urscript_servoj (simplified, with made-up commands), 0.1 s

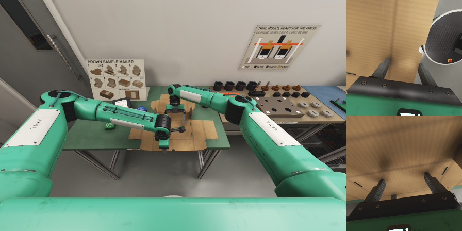R joints 75 5 -94 53 103 -97 47, 609 -11 18, -49 -1 -87, 2 -100 0, 100. L joints 82 25 -107 116 68 -75 5, 450 46 15, 9 0 -100, -100 0 -9, 72. Torso joints 686. Base. Head 0 48. Camera 131 1 616, 67 0 -74, 0 -100 0
right: servoj([1.3167, 0.0943, -1.6345, 0.9191, 1.7947, -1.7012, 0.8161])
right: rq_move(23)
left: servoj([1.4234, 0.4355, -1.8758, 2.0163, 1.1930, -1.3105, 0.0889])
left: rq_move(89)
set_torso([0.686])
set_base([0.000, 0.000, 0.0000])
set_head([0.0004, 0.8369])

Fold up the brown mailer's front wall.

right: servoj([1.2983, 0.0913, -1.6424, 0.9127, 1.7916, -1.6935, 0.8094])
right: rq_move(22)
left: servoj([1.4461, 0.4374, -1.8602, 2.0183, 1.2060, -1.3240, 0.0844])
left: rq_move(94)
set_base([0.000, 0.000, -0.0001])
